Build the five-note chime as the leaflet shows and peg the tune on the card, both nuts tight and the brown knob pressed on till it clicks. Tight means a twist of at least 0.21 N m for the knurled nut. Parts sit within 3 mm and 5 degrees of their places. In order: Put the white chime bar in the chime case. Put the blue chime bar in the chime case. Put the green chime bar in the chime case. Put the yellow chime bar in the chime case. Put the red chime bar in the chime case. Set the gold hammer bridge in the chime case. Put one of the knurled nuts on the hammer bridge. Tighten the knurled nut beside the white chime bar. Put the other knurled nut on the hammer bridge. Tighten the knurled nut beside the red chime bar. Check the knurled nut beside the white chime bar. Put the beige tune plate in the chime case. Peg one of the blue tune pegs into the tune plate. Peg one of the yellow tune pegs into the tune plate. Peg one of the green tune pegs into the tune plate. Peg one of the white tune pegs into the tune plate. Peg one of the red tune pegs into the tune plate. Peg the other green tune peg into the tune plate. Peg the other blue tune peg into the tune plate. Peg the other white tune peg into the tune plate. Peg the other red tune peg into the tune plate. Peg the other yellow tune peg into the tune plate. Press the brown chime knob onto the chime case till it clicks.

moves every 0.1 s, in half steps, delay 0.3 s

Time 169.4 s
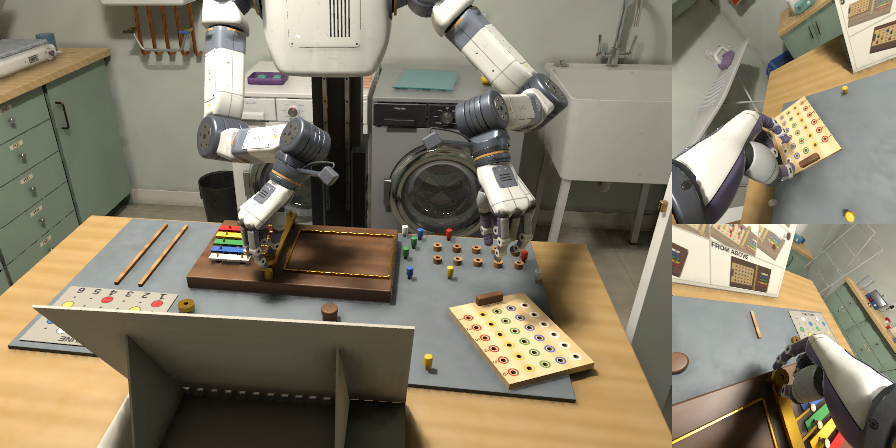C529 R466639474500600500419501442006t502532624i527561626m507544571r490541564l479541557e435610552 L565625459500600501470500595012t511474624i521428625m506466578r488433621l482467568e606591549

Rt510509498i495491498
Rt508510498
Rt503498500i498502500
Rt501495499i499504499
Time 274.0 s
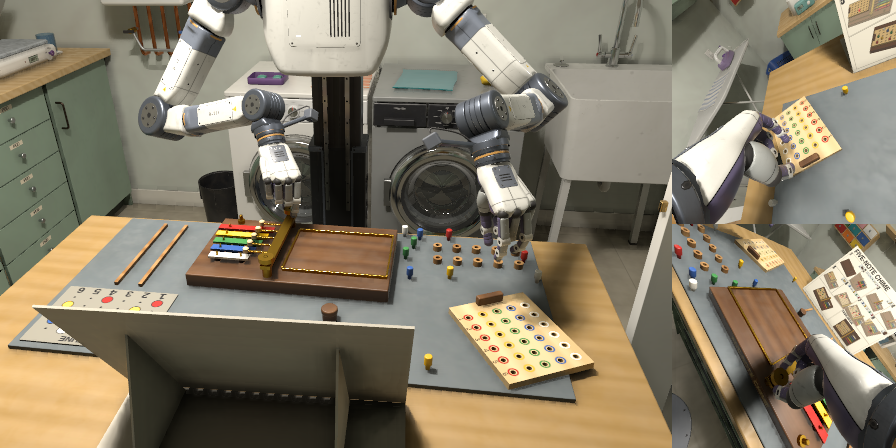C529 R472638523500600499537500407013t512528625i516567625m506545569r490542561l478541556e392608587 L565625459500600501470500595012t511474624i521428625m506466578r488433621l482467568e606591549

Rt490501500i510499500
Rt485505500i514495500
Rt486508500i513493500
Rt494509499i506492499
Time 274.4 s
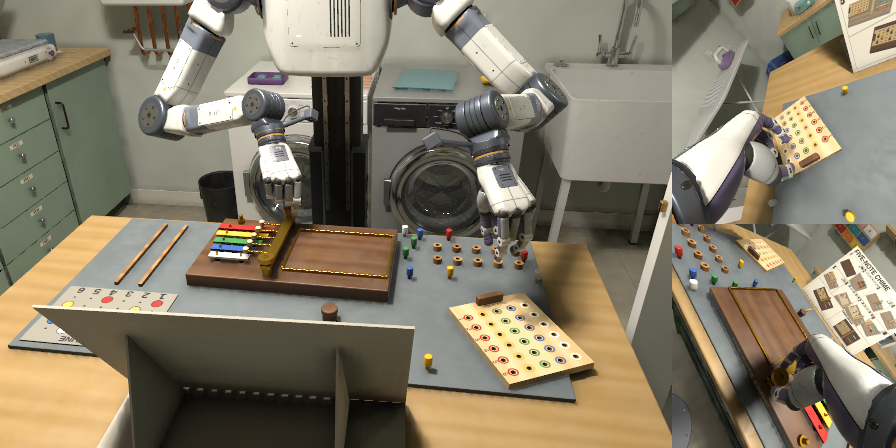C529 R473638524500600499537500407017t514525625i516571625m506545569r490542561l478541556e393608587 L565625459500600501470500595012t511474624i521428625m506466578r488433621l482467568e606591549

Rt503510499i499491499
Rt508511499i494490498
Rt509507500
Rt509506500i495492498
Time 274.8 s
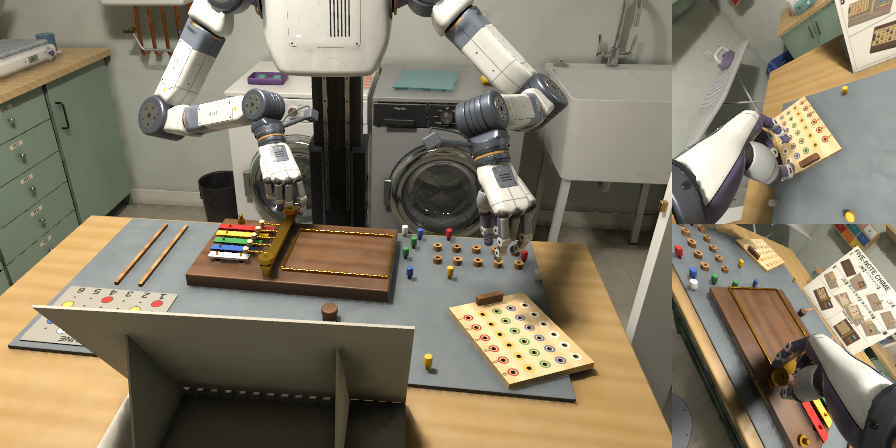C529 R472638524500600499537500407007t498532625i532564625m506545569r490542561l478541556e393609587 L565625459500600501470500595012t511474624i521428625m506466578r488433621l482467568e606591549

Ri495492498
Rt510506499i494493498
Rt511506498i493493497
Rt512506498i493493497
Rt512508498i493492497
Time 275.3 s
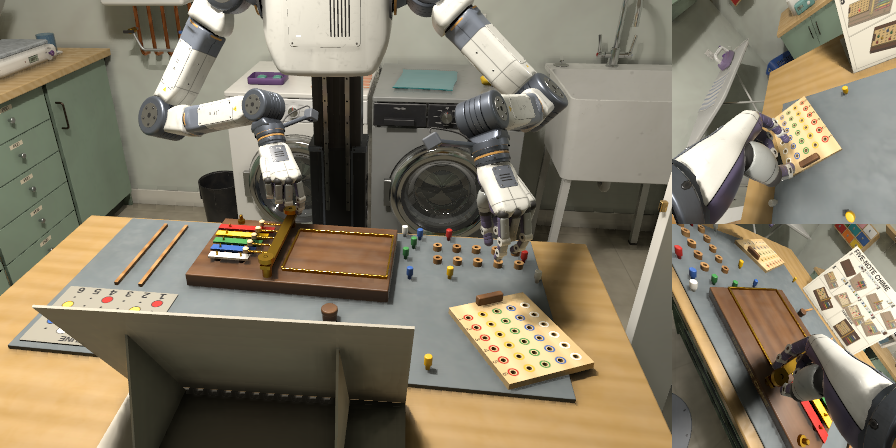C529 R472638524500600499537500407004t501534625i528562626m506545569r490542561l478541556e393609587 L565625459500600501470500595012t511474624i521428625m506466578r488433621l482467568e606591549

Rt512509497i494491497
Rt511510497i495490497
Rt506500499i496499499
Rt503498500i498502500
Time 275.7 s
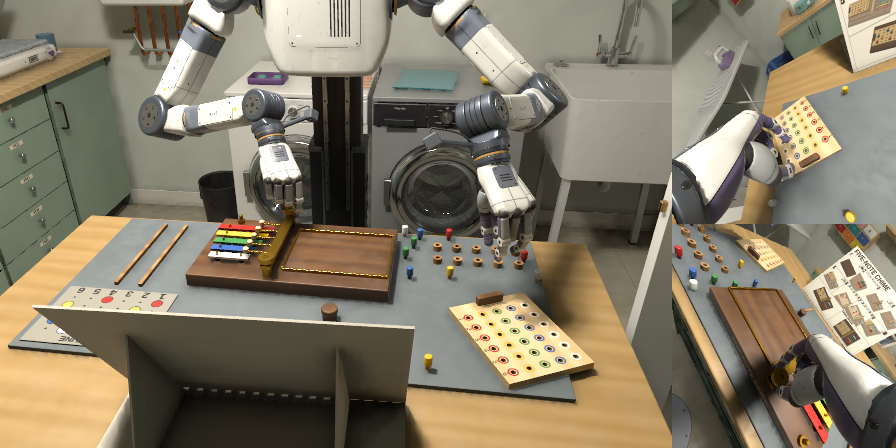C529 R472638523500600499537500407011t507530625i521566626m506545569r490542561l478541556e393608587 L565625459500600501470499595012t511474624i521428625m506466578r488433621l482467568e606591549

Rt502496500i500504500
Rt499498500i502503500
Rt493500500i508500500
Rt487504500i513496500
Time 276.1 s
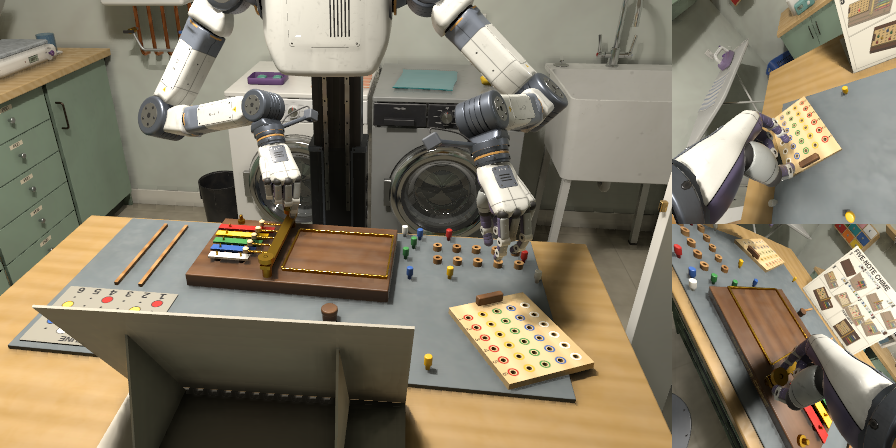C529 R472638523500600499537500407015t513527624i515568625m506545569r490542561l478541556e392608587 L565625459500600501470499595012t511474624i521428625m506466578r488433621l482467568e606591549

Rt485507500i514493500
Rt490508500i509492500
Rt499509499i502492499
Rt506511499i496490498
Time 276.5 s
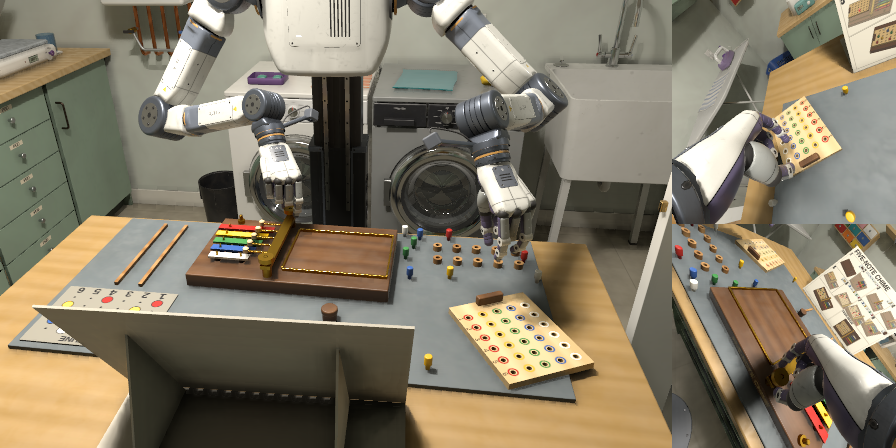C529 R473638524500600499537500407016t507526625i523570626m506545569r490542561l478541556e393609587 L565625459500600501470500595012t511474624i521428625m506466578r488433621l482467568e606591549

Rt509511499i494489497
Rt509506500i494492498
Rt509506500
Rt510506499i494493497
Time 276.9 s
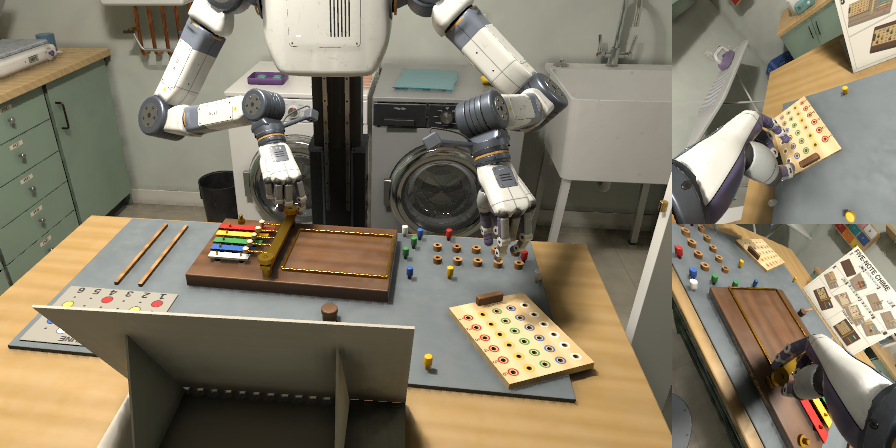C529 R472638524500600499537500407003t499535624i531562625m506545569r490542561l478541556e393609587 L565625459500600501470500595012t511474624i521428625m506466578r488433621l482467568e606591549

Rt511506498i494493497
Rt512506498i493493497
Rt512507498i493492497
Rt510508497i493491497
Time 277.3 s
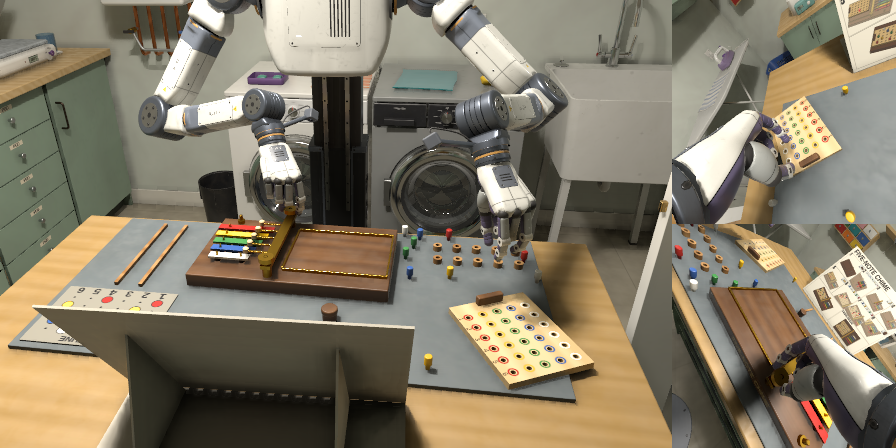C529 R473638524500600499537500407005t502533625i528563626m506545569r490542561l478541556e393609587 L565625459500600501470500595012t511474624i521428625m506466578r488433621l482467568e606591549

Rt509510497i494490497
hold
Rt502499500i498501500
Rt501496500i500504500
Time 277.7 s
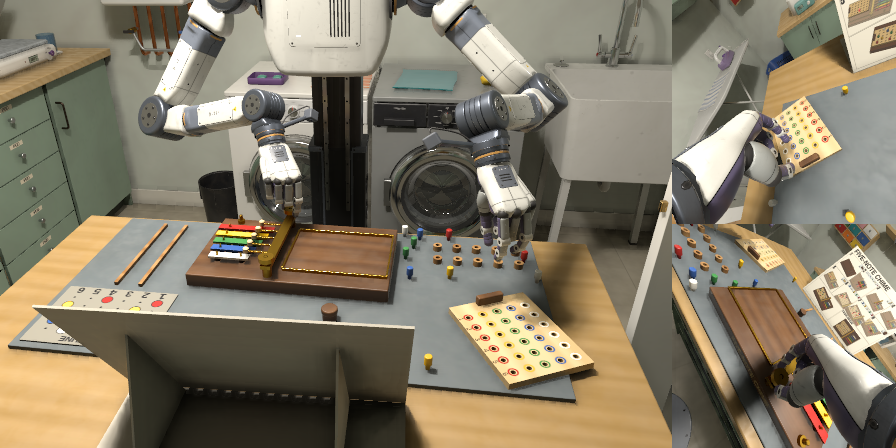C529 R472638523500600499537500407011t510530625i519567626m506545569r490542561l478541556e393608587 L565625459500600501470499595012t511474624i521428625m506466578r488433621l482467568e606591549

Rt500496500
R500500500t495498500i505502500
Rt489501500i511498500
Rt485506500i515494500
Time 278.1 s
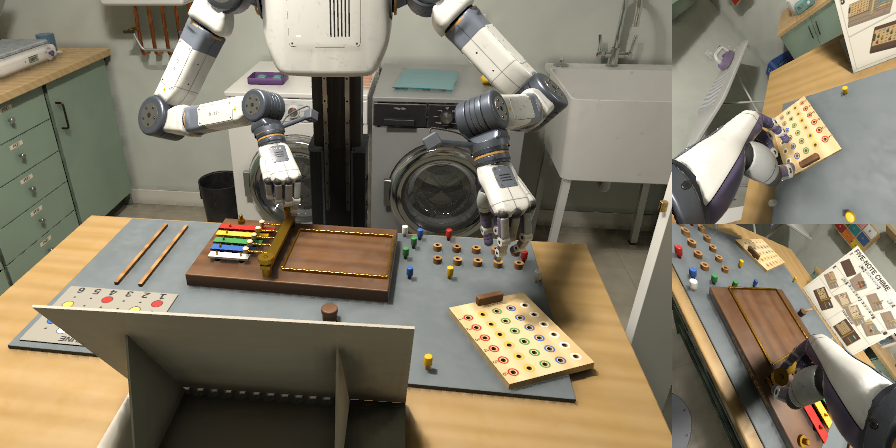C529 R472638524500600499537500407014t514527625i515569626m506545569r490542561l478541556e393608587 L565625459500600501470500595012t511474624i521428625m506466578r488433621l482467568e606591549

Rt487508499i512493499
Rt495509499i505492499
Rt503510499i497491498
Rt508510499i494489498
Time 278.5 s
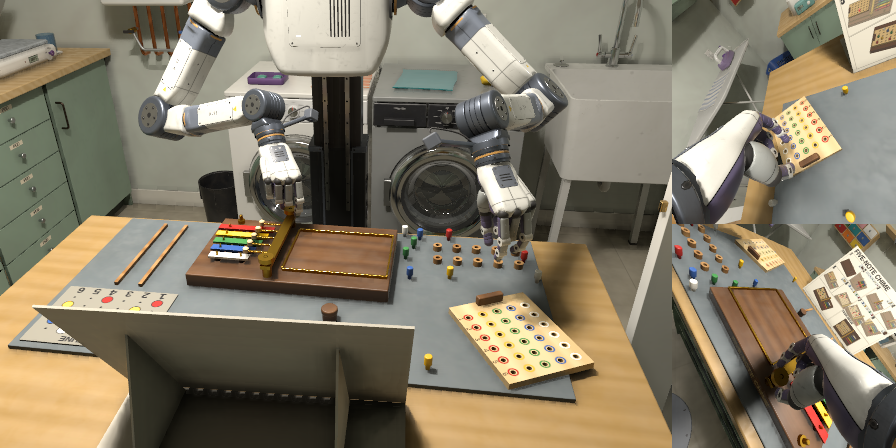C529 R472638524500600499537500407016t507526625i523570626m506545569r490542561l478541556e393608587 L565625459500600501470500595012t511474624i521428625m506466578r488433621l482467568e606591549

Rt509506500i495492498
Ri495493498
Rt509505500i495494498
Rt510505499i494494498
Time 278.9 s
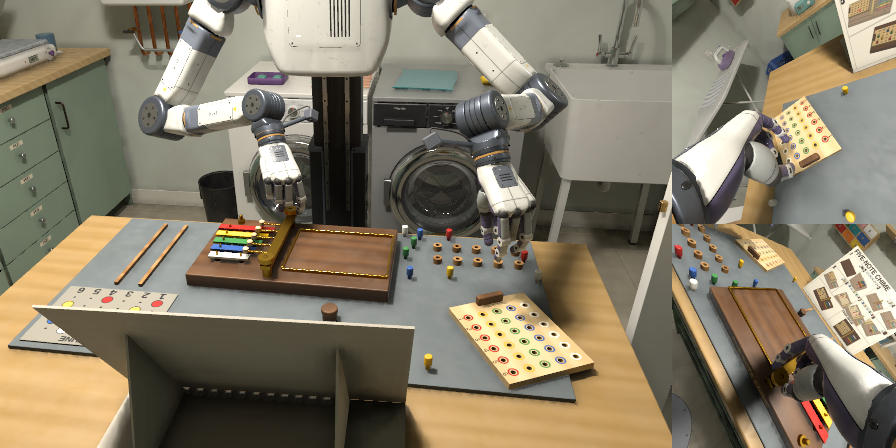C529 R472638524500600499537500407002t500536624i530561625m506545569r490542561l478541556e393608587 L565625459500600501470500595012t511474624i521428625m506466578r488433621l482467568e606591549

Rt511506498i494494497
Rt511506498i493493497
Rt511507497i493492497
Rt511508497i494491497
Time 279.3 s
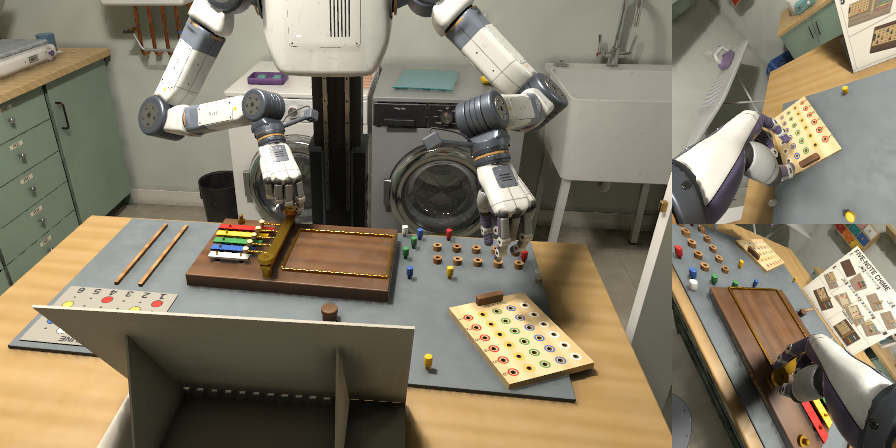C529 R473638524500600499537499407005t503534625i527563626m506545569r490542561l478541556e393608587 L565625459500600501470500595012t511474624i521428625m506466578r488433621l482467568e606591549

Rt509510497i496491497
Rt504500500i497500500
Rt502497500i499503500
Rt501496500i499504500
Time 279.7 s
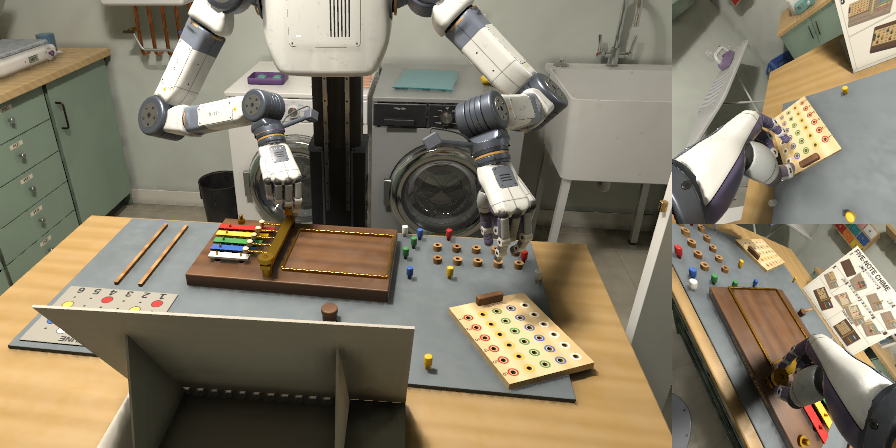C529 R472638523500600499537500407011t510530624i519566625m506545569r490542561l478541556e393608587 L565625459500600501470499595012t511474624i521428625m506466578r488433621l482467568e606591549

Rt498497500i503503500
Rt491500500i509500500
Rt486504500i514496500
Rt485508500i513493500
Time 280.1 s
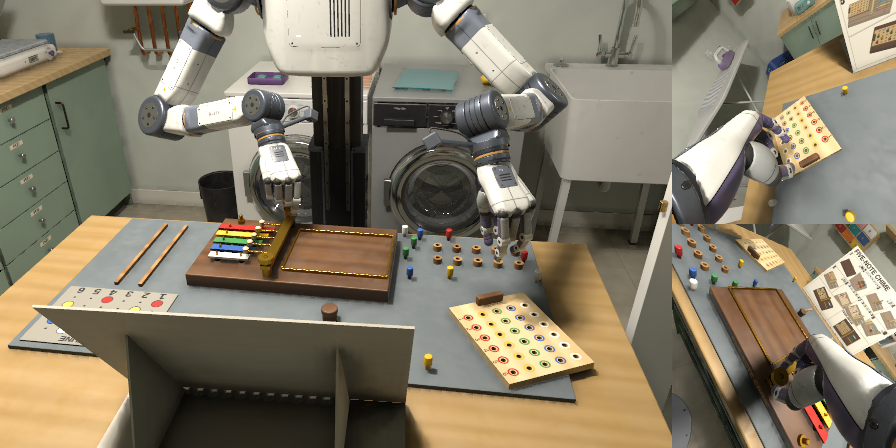C529 R472638524500600499537500407015t514527624i515569625m506545569r490542561l478541556e392608587 L565625459500600501470500595012t511474624i521428625m506466578r488433621l482467568e606591549

Rt491508500i507492500
Rt500510499i500491499
Rt507511499i495490498
Rt509510499i494490498
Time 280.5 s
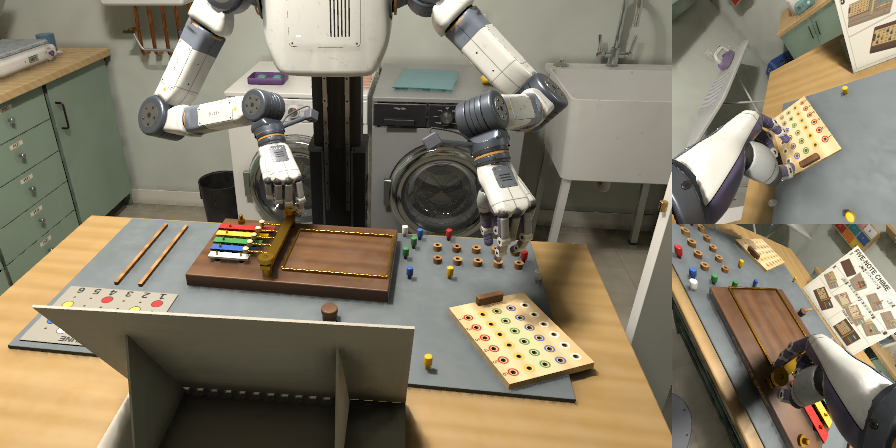C529 R472638524500600499537500407013t501528625i529567626m506545569r490542561l478541556e393608587 L565625459500600501470500595012t511474624i521428625m506466578r488433621l482467568e606591549

Rt509505500i495493498
hold
Rt510505499i495494497
Rt511505498i494494497
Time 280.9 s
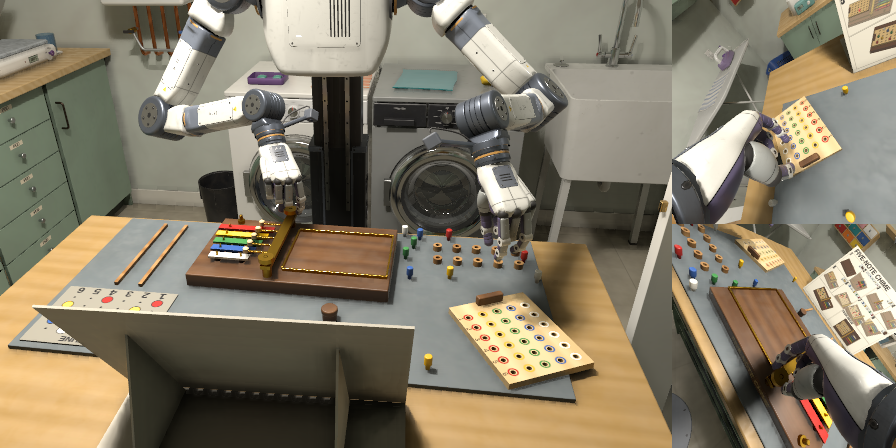C529 R472638524500600499537500407002t500536624i529561626m506545569r490542561l478541556e393608587 L565625459500600501470500595012t511474624i521428625m506466578r488433621l482467568e606591549

Rt512506498i493494497
Rt512507498i493493497
Rt511508497i493492497
Rt510509497
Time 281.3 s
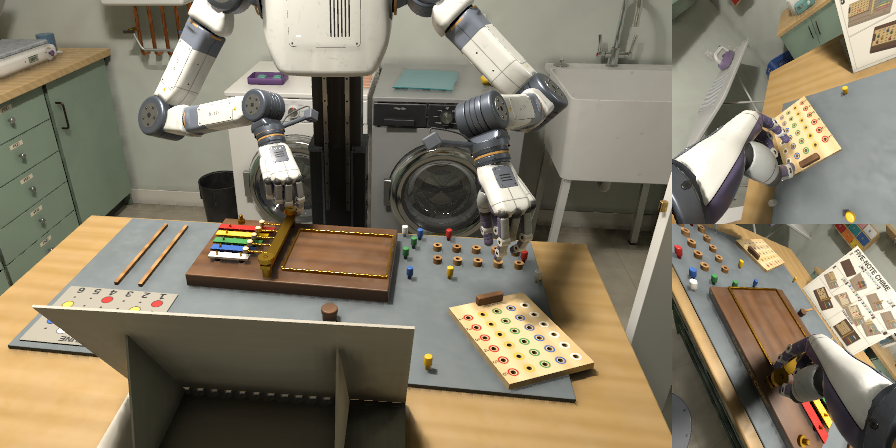C529 R472638524500600499537500407006t503533624i526563626m506545569r490542561l478541556e393608587 L565625459500600501470500595012t511474624i521428625m506466578r488433621l482467568e606591549

Rt508510497i497490498
Rt503499500i498501500
Rt502496500i499504500
Rt500496500i501504500
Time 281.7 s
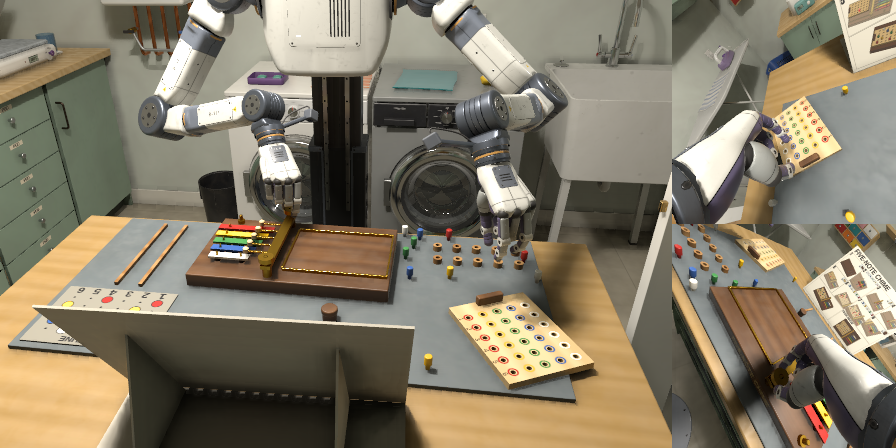C529 R472639524500600499537500407012t512529624i517567625m506545569r490542561l478541556e392608587 L565625459500600501470500595012t511474624i521428625m506466578r488433621l482467568e606591549

Rt494498500i506502500
Rt487503500i512497500
Rt484507500i514493500
Rt489509500i511492500
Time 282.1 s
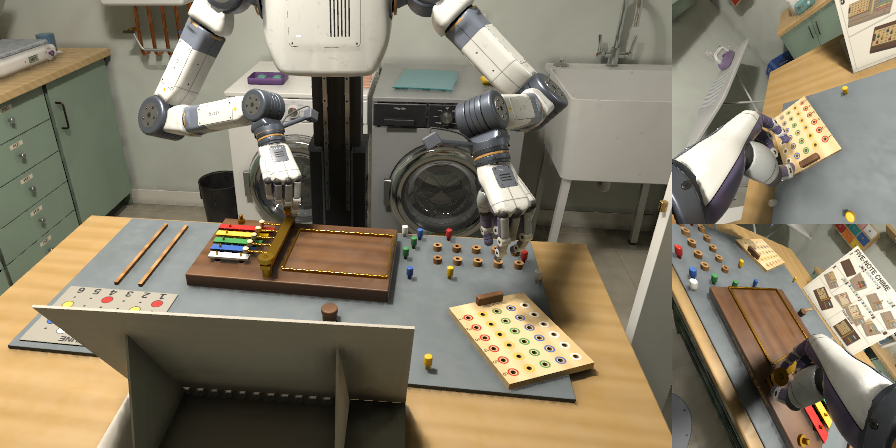C529 R472638524500600499537500407017t515525624i515570626m506545569r490542561l478541556e392608587 L565625459500600501470500595012t511474624i521428625m506466578r488433621l482467568e606591549

Rt497509499i503492499
Rt505510499i497491498
Rt509510499i494490498
Rt509506500i495492498
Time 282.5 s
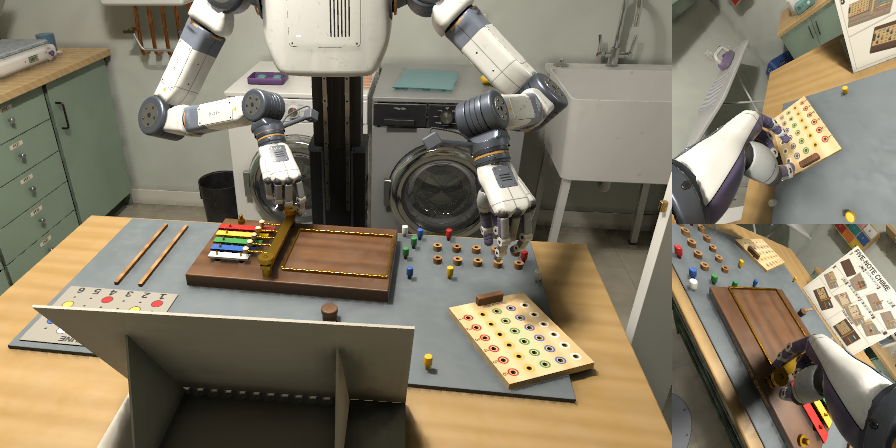C529 R472638524500600499537500407010t498530625i530565626m506545569r490542561l478541556e393608587 L565625459500600501470500595012t511474624i521428625m506466578r488433621l482467568e606591549

Ri495493498
Rt509505499i494493497
Rt510505499
Rt511506498i493493497
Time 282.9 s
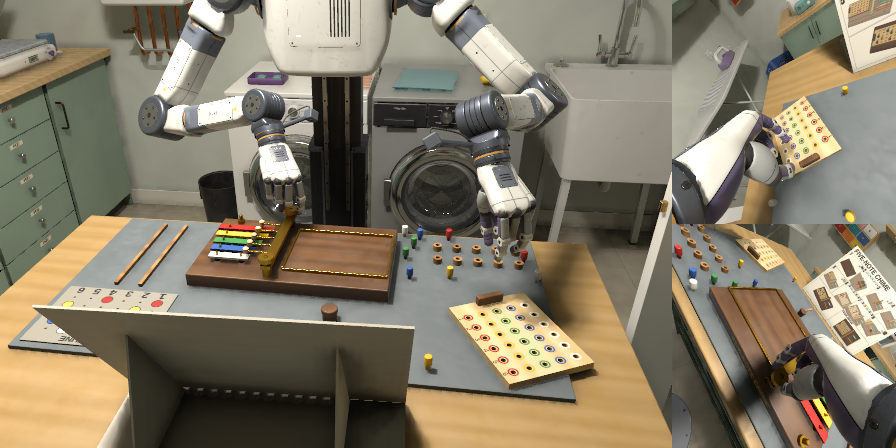C529 R472638524500600499537500407003t500535624i529561626m506545569r490542561l478541556e393608587 L565625459500600501470500595012t511474624i521428625m506466578r488433621l482467568e606591549

Rt512507498i493493497
Rt512508497i493492497
Rt511509497i494491497
Rt510510497
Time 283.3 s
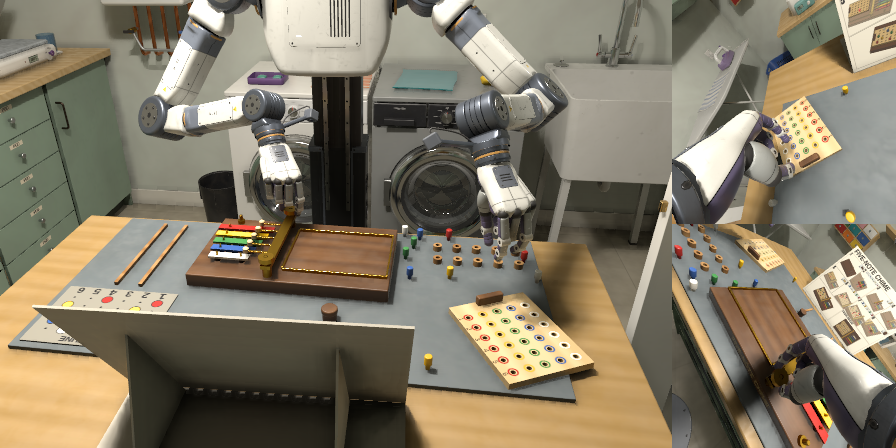C529 R473638523500600499537500407007t503532624i525564626m506545569r490542561l478541556e393608587 L565625459500600501470499595012t511474624i521428625m506466578r488433621l482467568e606591549

Rt504500500i497500500
Rt502497500i499503500
Rt501497500i500504500
R502500501t497498500i504502500
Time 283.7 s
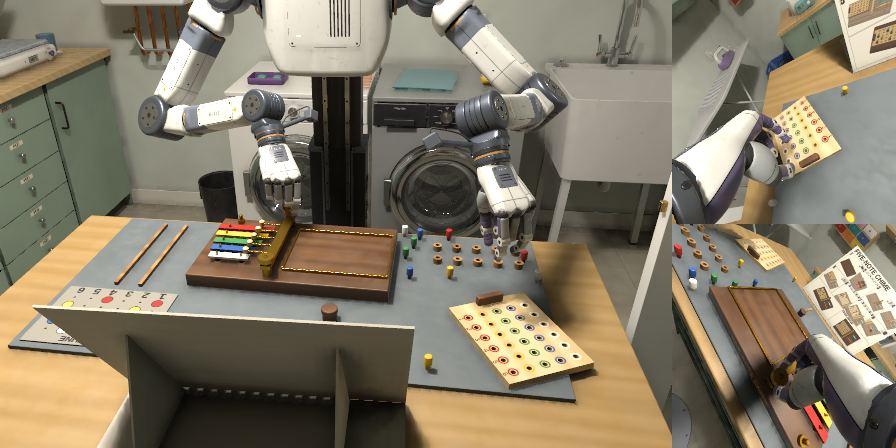C529 R472639523500600499537500407013t512528624i516567625m506545569r490542561l478541556e392608587 L565625459500600501470499595012t511474624i521428625m506466578r488433621l482467568e606591549

Rt490501500i510499500
Rt485505500i514495500
Rt486508500i513493500
Rt494509499i506492499
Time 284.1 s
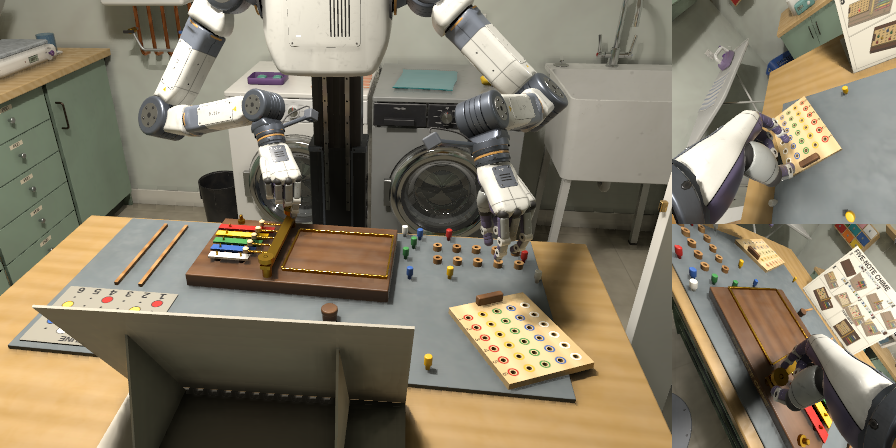C529 R472638524500600499537500407017t514525625i515570626m506545569r490542561l478541556e393608587 L565625459500600501470500595012t511474624i521428625m506466578r488433621l482467568e606591549

Rt502510499i499491498
Rt508511499i495490498
Rt510507500i495491498
Ri495492498
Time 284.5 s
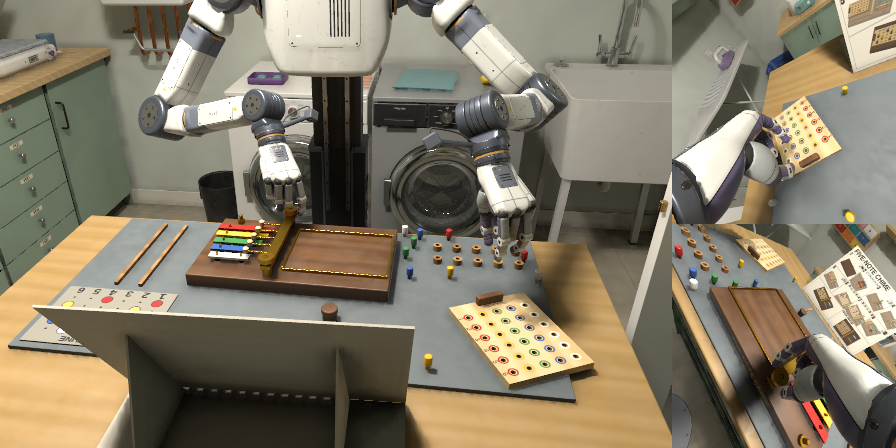C529 R472638524500600499537500407007t497532624i531564626m506545569r490542561l478541556e393609587 L565625459500600501470500595012t511474624i521428625m506466578r488433621l482467568e606591549

Rt509506500i494492498
Rt510506499i494493497
Rt511506498i493493497
Rt513506498i493493497
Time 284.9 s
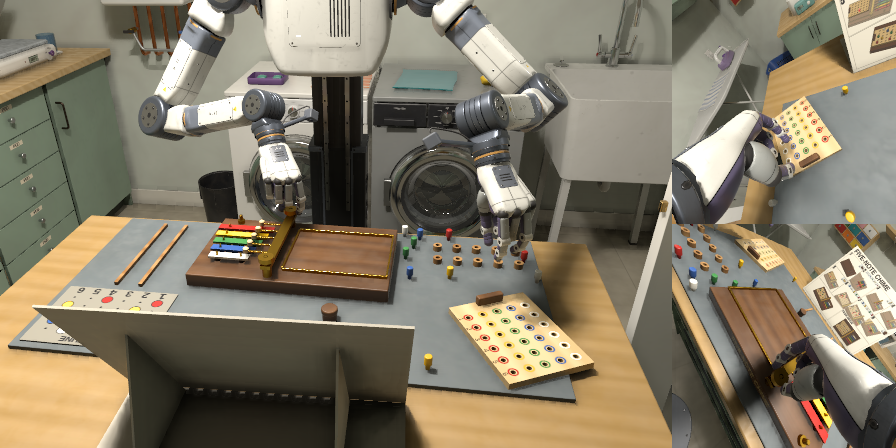C529 R472638524500600499537500407004t501535624i529562626m506545569r490542561l478541556e393609587 L565625459500600501470500595012t511474624i521428625m506466578r488433621l482467568e606591549

Rt513507498i493492497
Rt512508498i494491497
Rt510510497i495490497
Rt505500500i496499500
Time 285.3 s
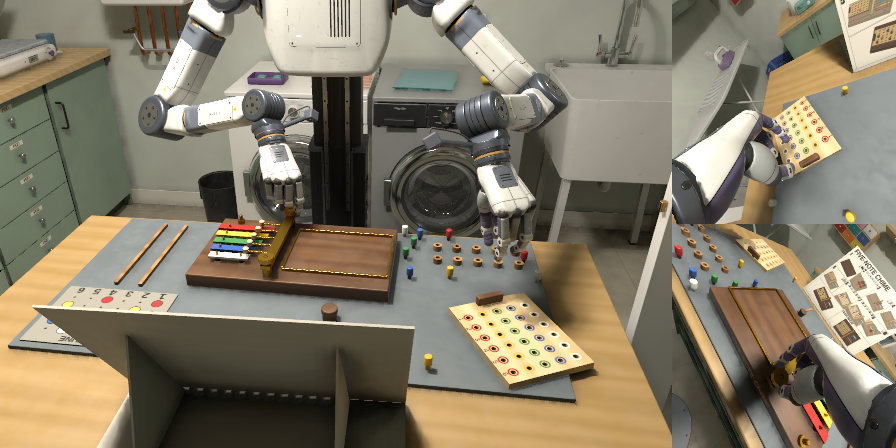C529 R473638524500600499537500407008t503532624i524565626m506545569r490542561l478541556e393608587 L565625459500600501470500595012t511474624i521428625m506466578r488433621l482467568e606591549

Rt503498500i498501500
Rt502496500i500503500
Rt500497499i503502499
Rt493499499i508500499
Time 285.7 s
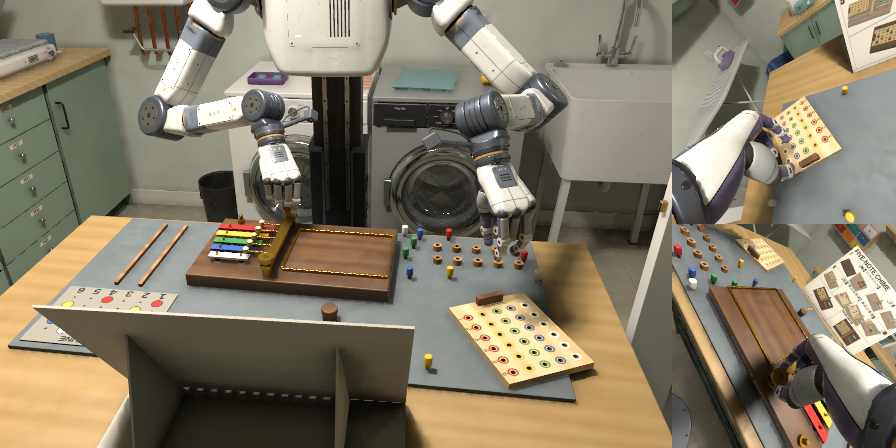C529 R472639523500600499537500407012t513529625i515568626m506545569r490542561l478541556e392608587 L565625459500600501470500595012t511474624i521428625m506466578r488433621l482467568e606591549

Rt487503500i513497500
Rt485507500i514493500
Rt490508500i509492500
Rt499509500i502492499
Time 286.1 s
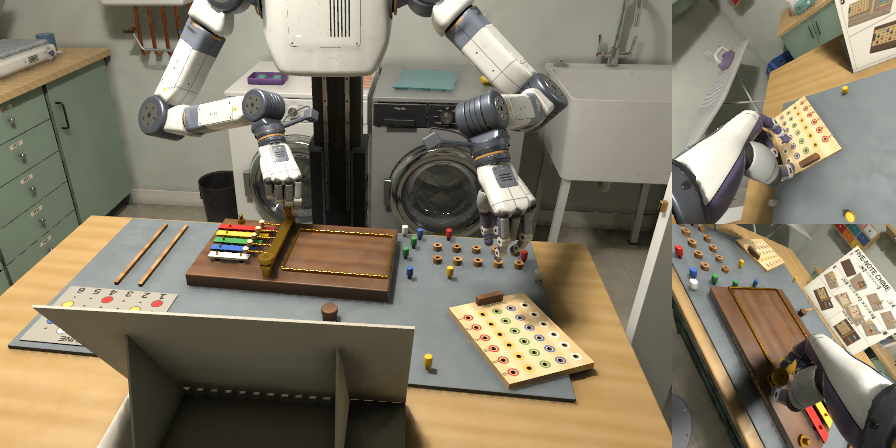C529 R473638524500600499537500407017t512525624i518570625m506545569r490542561l478541556e393609587 L565625459500600501470500595012t511474624i521428625m506466578r488433621l482467568e606591549

Rt506510499i496490498
Rt509511499i494490498
Rt509507500i494492498
Rt509506500
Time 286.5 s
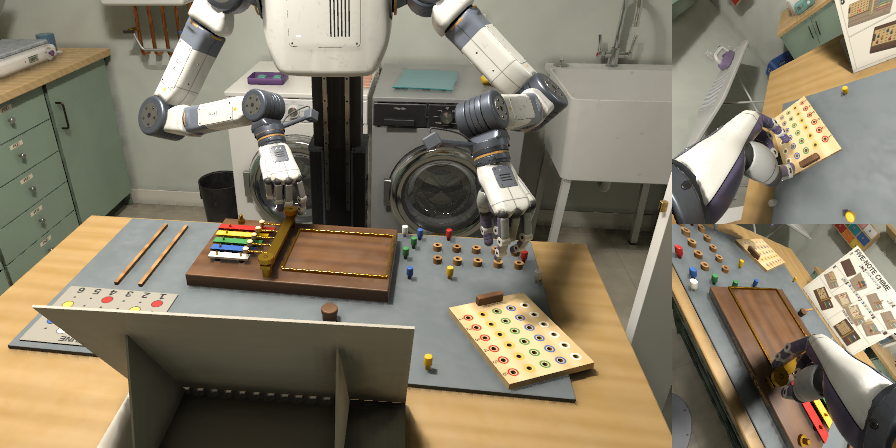C529 R472638524500600499537500407005t498533624i531562625m506545569r490542561l478541556e393609587 L565625459500600501470500595012t511474624i521428625m506466578r488433621l482467568e606591549

Rt510506499i494493497
Rt511506498i494493497
Rt511506498i493493497
Rt511507497i493492497
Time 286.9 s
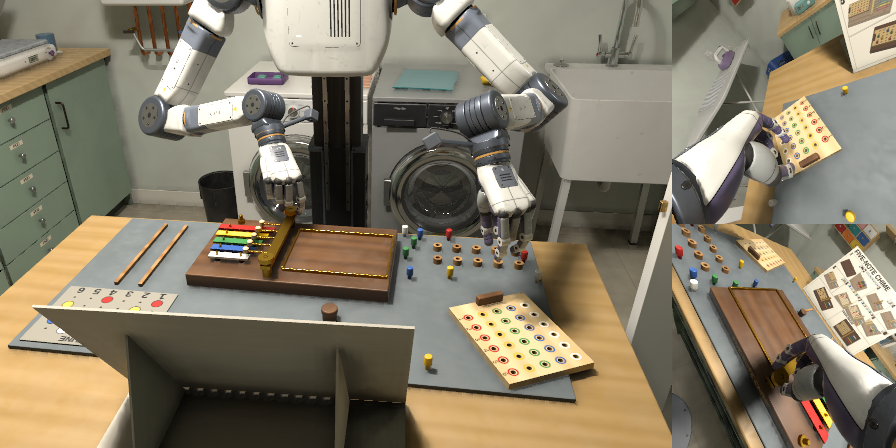C529 R473638524500600499537499407004t501534625i528562626m506545569r490542561l478541556e393609587 L565625459500600501470500595012t511474624i521428625m506466578r488433621l482467568e606591549

Rt510508497i493491497
Rt509509497i494491497
Rt508510497
Rt502499500i498501500
